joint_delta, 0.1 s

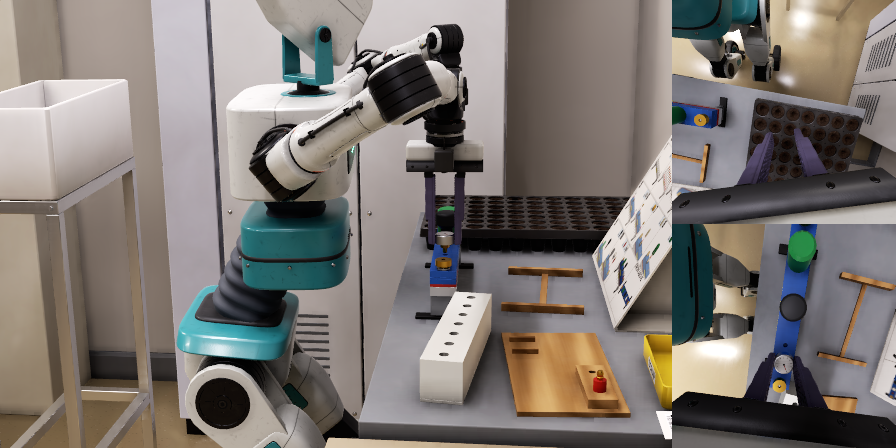R joints 128 41 -106 128 -62 82 -5, 313 -141 130, 0 0 -100, 100 -7 0, 33. L joints 117 69 -88 124 -66 107 -108, 329 293 172, 0 0 -100, -24 97 0, 38. Torso joints 272. Base. Camera 252 -1898 615, -7 96 -25, 100 7 -3

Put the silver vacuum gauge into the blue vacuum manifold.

R489471505487500487514490 B500500500
